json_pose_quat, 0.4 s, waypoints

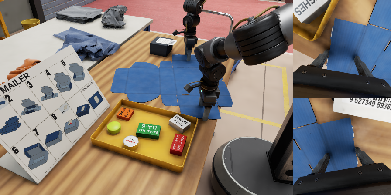R 537 -246 15, -1 5 -100, 19 -98 -5, 80. L 441 255 15, 1 -6 -100, 19 -98 6, 80. Base. Camera 526 1026 635, 16 -78 -60, -98 -20 0
{"right": {"position": [0.537, -0.246, 0.015], "rotation": [0.026, -0.995, -0.094, 0.002], "gripper": 0.080}, "left": {"position": [0.441, 0.255, 0.015], "rotation": [0.032, 0.995, 0.095, 0.002], "gripper": 0.080}, "base": [0.000, 0.000, 0.000]}

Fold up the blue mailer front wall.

{"right": {"position": [0.529, -0.247, 0.017], "rotation": [0.030, -0.996, -0.085, 0.003]}, "left": {"position": [0.443, 0.252, 0.018], "rotation": [0.030, 0.996, 0.087, 0.005]}}
